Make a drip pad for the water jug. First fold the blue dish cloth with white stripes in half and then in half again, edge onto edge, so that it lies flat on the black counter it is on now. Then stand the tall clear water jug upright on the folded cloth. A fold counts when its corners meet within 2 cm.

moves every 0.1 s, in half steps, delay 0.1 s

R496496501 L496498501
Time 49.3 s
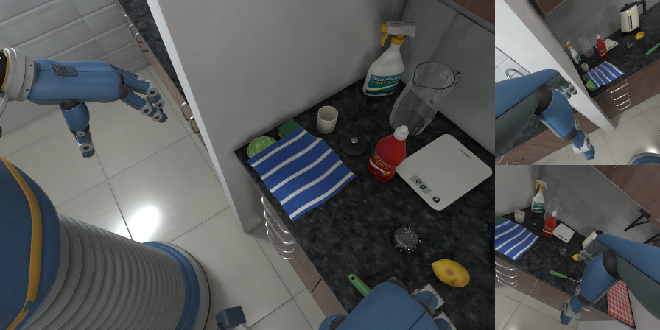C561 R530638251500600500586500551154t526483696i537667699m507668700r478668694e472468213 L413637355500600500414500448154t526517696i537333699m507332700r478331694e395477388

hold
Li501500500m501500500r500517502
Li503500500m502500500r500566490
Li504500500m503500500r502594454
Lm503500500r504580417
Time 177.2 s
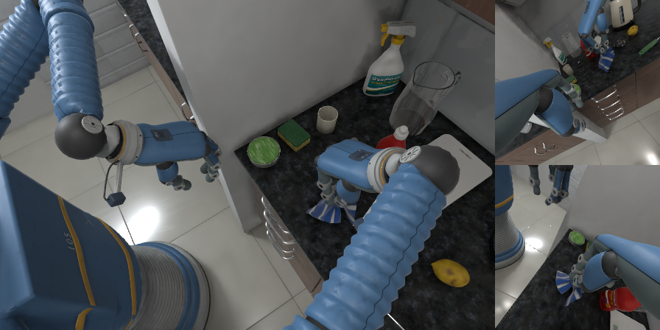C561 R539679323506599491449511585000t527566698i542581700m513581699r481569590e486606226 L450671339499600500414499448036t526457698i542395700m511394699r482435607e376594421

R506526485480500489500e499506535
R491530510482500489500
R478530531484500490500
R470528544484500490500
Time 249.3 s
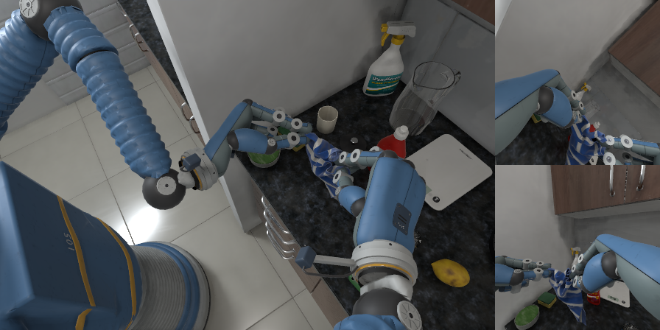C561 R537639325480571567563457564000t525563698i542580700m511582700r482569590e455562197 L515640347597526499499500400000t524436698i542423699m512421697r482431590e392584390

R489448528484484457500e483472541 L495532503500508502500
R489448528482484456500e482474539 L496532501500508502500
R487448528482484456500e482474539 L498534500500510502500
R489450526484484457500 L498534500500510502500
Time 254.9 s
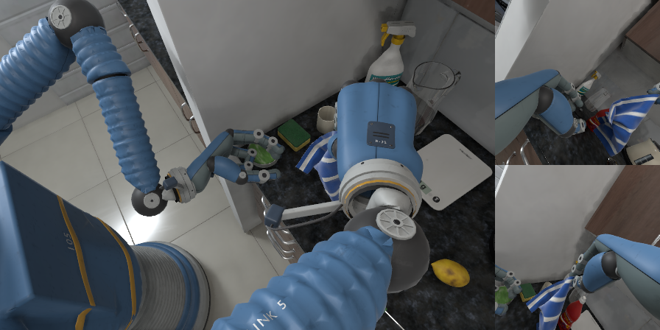C561 R536618333512586549521450584000t525564698i542580700m511582700r482569590e442548210 L499669346595528488488500401038t527457698i542393700m511393700r482436607e395596397

hold
hold
hold
hold
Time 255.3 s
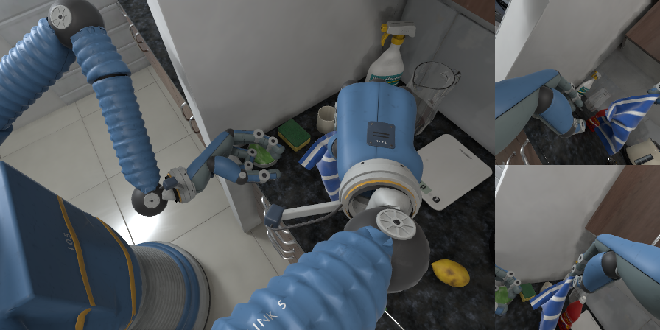C561 R536618333512586549521450584000t525564698i542580700m511582700r482569590e442548210 L499669346595528488488500401038t527457698i542393700m511393700r482436607e395596397

hold
hold
hold
hold
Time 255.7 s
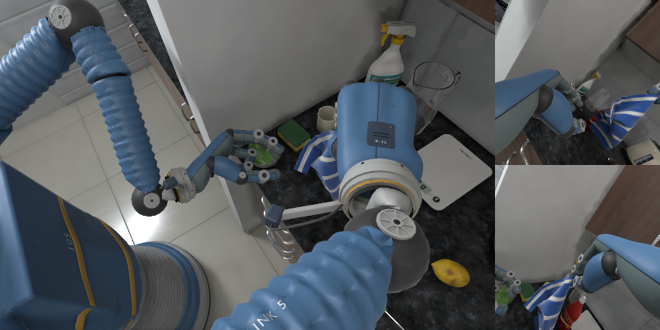C561 R536618333512586549521450584000t525564698i542580700m511582700r482569590e442548210 L499669346595528488488500401038t527457698i542393700m511393700r482436607e395596397

hold
hold
hold
hold
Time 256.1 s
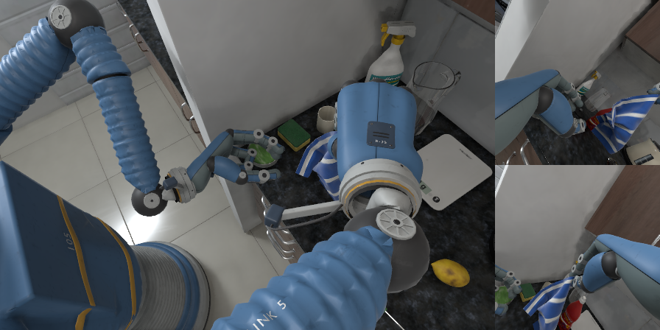C561 R536618333512586549521450584000t525564698i542580700m511582700r482569590e442548210 L499669346595528488488500401038t527457698i542393700m511393700r482436607e395596397

hold
hold
hold
hold
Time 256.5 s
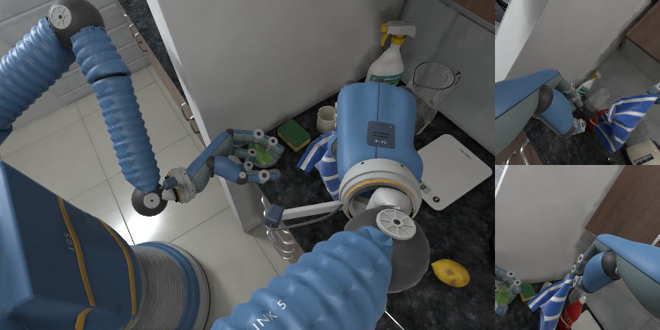C561 R536618333512586549521450584000t525564698i542580700m511582700r482569590e442548210 L499669346595528488488500401038t527457698i542393700m511393700r482436607e395596397

hold
hold
hold
hold
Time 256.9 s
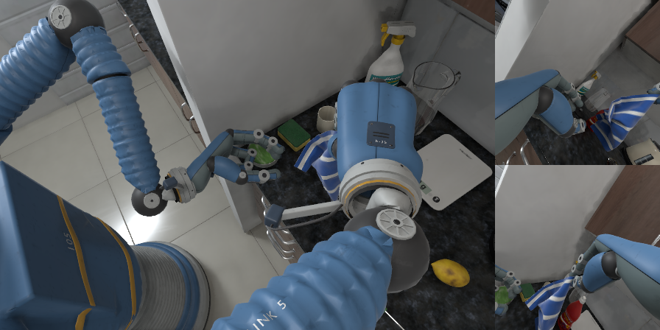C561 R536618333512586549521450584000t525564698i542580700m511582700r482569590e442548210 L499669346595528488488500401038t527457698i542393700m511393700r482436607e395596397

hold
hold
hold
hold
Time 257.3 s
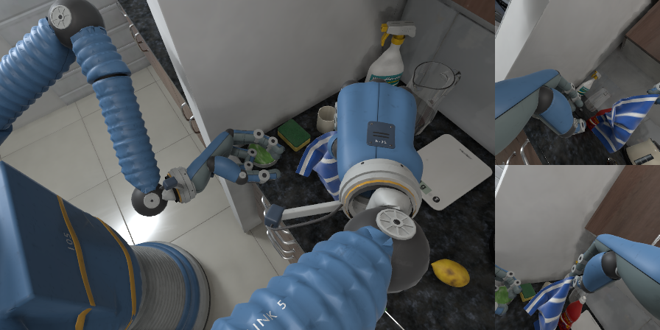C561 R536618333512586549521450584000t525564698i542580700m511582700r482569590e442548210 L499669346595528488488500401038t527457698i542393700m511393700r482436607e395596397

hold
hold
hold
hold
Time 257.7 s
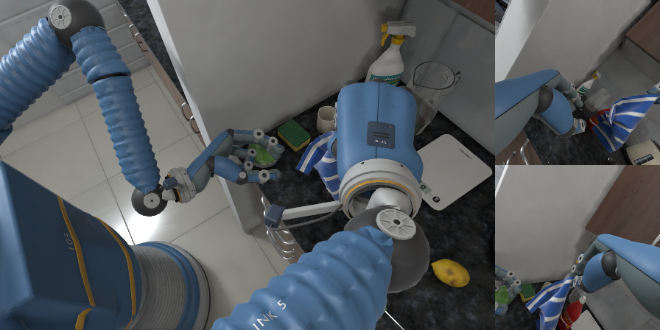C561 R536618333512586549521450584000t525564698i542580700m511582700r482569590e442548210 L499669346595528488488500401038t527457698i542393700m511393700r482436607e395596397

hold
hold
hold
hold
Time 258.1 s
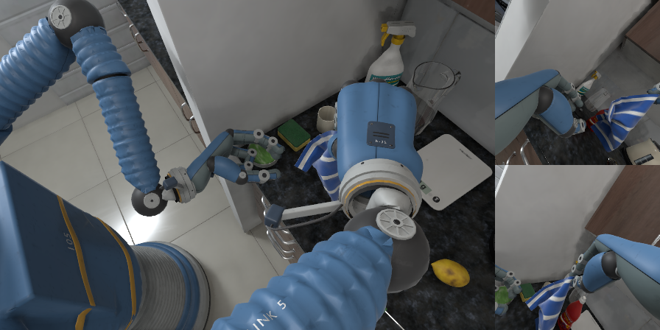C561 R536618333512586549521450584000t525564698i542580700m511582700r482569590e442548210 L499669346595528488488500401038t527457698i542393700m511393700r482436607e395596397

hold
hold
hold
hold
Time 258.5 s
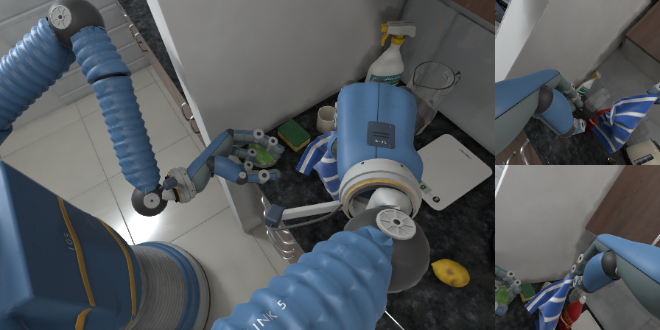C561 R536618333512586549521450584000t525564698i542580700m511582700r482569590e442548210 L499669346595528488488500401038t527457698i542393700m511393700r482436607e395596397

hold
hold
hold
hold
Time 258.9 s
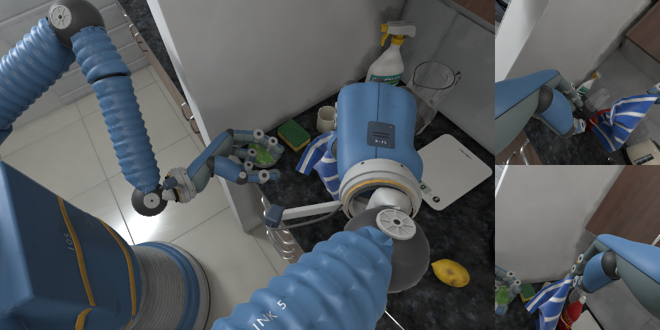C561 R536618333512586549521450584000t525564698i542580700m511582700r482569590e442548210 L499669346595528488488500401038t527457698i542393700m511393700r482436607e395596397

hold
hold
hold
hold
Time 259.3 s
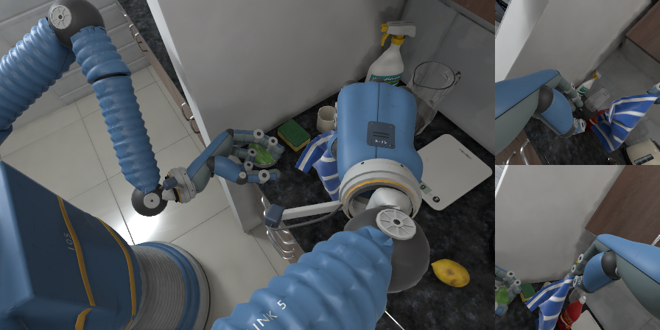C561 R536618333512586549521450584000t525564698i542580700m511582700r482569590e442548210 L499669346595528488488500401038t527457698i542393700m511393700r482436607e395596397

hold
hold
hold
hold
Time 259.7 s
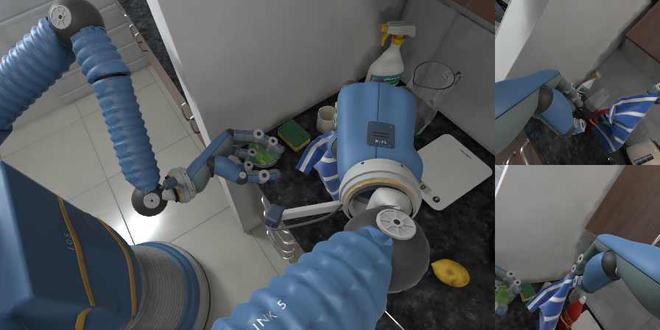C561 R536618333512586549521450584000t525564698i542580700m511582700r482569590e442548210 L499669346595528488488500401038t527457698i542393700m511393700r482436607e395596397

hold
hold
hold
hold
hold
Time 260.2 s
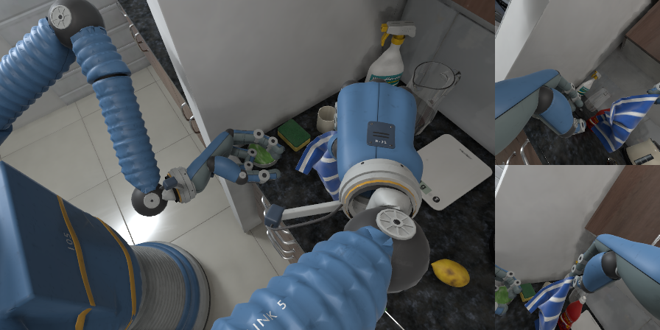C561 R536618333512586549521450584000t525564698i542580700m511582700r482569590e442548210 L499669346595528488488500401038t527457698i542393700m511393700r482436607e395596397

hold
hold
hold
hold
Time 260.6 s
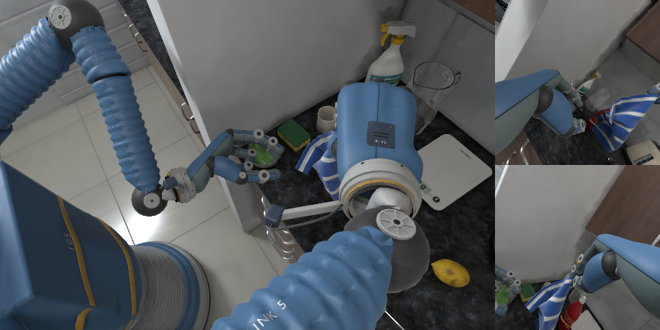C561 R536618333512586549521450584000t525564698i542580700m511582700r482569590e442548210 L499669346595528488488500401038t527457698i542393700m511393700r482436607e395596397

hold
hold
hold
hold
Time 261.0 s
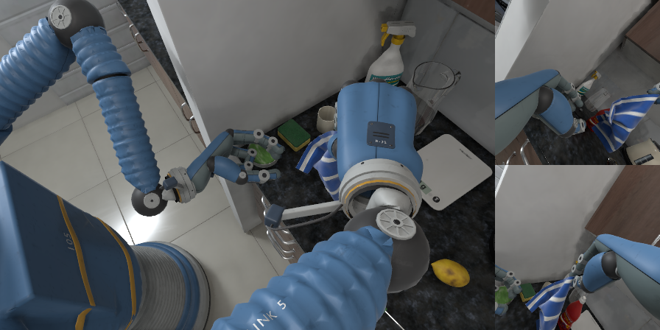C561 R536618333512586549521450584000t525564698i542580700m511582700r482569590e442548210 L499669346595528488488500401038t527457698i542393700m511393700r482436607e395596397

hold
hold
hold
hold
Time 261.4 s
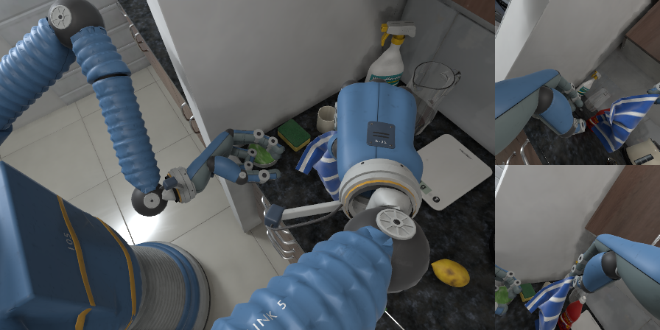C561 R536618333512586549521450584000t525564698i542580700m511582700r482569590e442548210 L499669346595528488488500401038t527457698i542393700m511393700r482436607e395596397

hold
hold
hold
hold
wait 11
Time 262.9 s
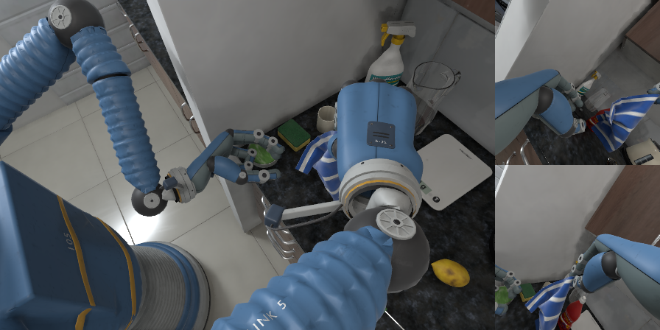C561 R536618333512586549521450584000t525564698i542580700m511581700r482569590e442548210 L499669346595528488488500401038t527457698i542393700m511393700r482436607e395596397

hold
hold
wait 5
L493488488485496502500t500497500i500503500m500502500
L487480476470492505500i500502500r500500499
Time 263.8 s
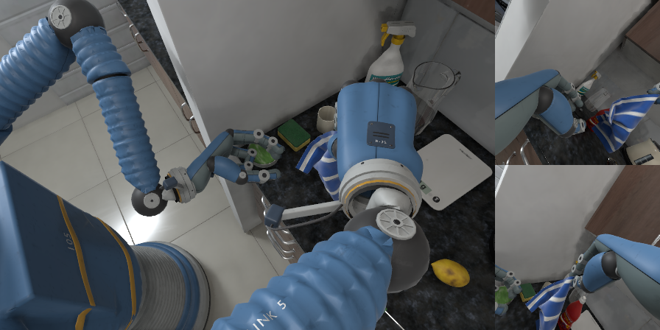C561 R536618333512586549521450584000t525564698i542580700m511581700r482569590e442548210 L499669346595528488488500401038t527457698i542393700m511393700r482436607e395596397

L484470465459488506500t500498500i500503500r500499500
L485468463455488507500t500495499i500503499m500502499r500500499
L485468461455488507500t500501500i500501500m500501500r500500501
L487470462453488507500t500501500
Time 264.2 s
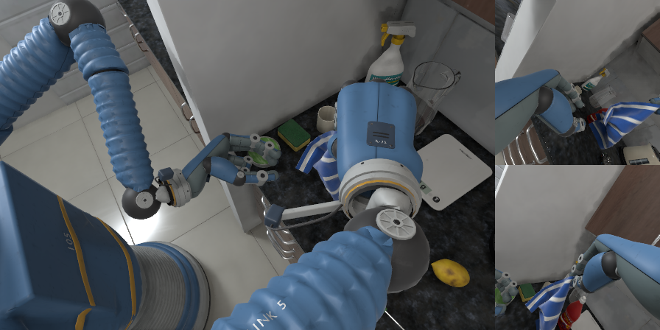C561 R536618333512586549521450584000t525564698i542580700m511581700r482569590e442548210 L497666341595529489495479402031t527453697i542397699m511396699r482435606e394597399

L488470464453488507500
L494468466453488507500
L504464468453488505500
L518462471453490505500r500500499
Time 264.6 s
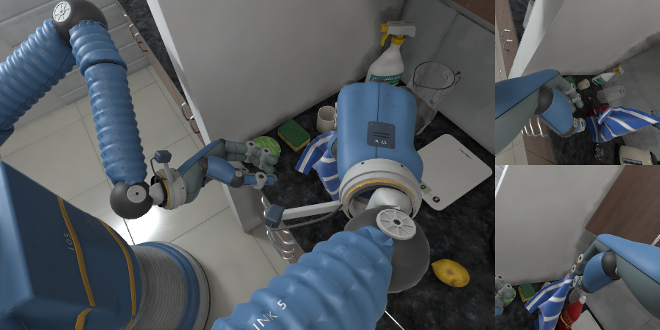C561 R536618333512586549521450584000t525564698i542580700m511581700r482569590e442548210 L496661335595530489504454411033t527455698i542396700m511396699r482436607e394599401

L534460478457490506500
L547462487462492505500
L556470500472494503500e509528504
L559480511
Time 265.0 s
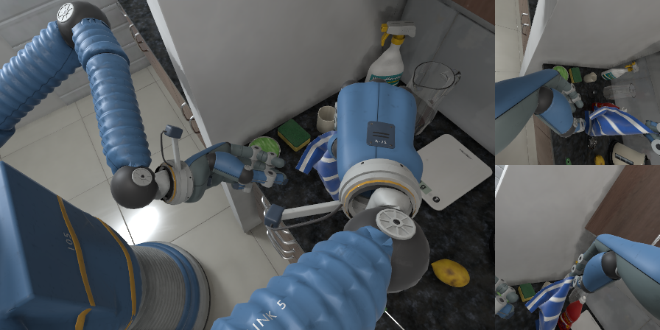C561 R536618333513586549521450584000t525564698i542580700m511581700r482569590e442548210 L502656331594531488511435425033t527455698i542396700m511396699r482436606e395602402

L554488516
L548492516
L540494514
L536496513
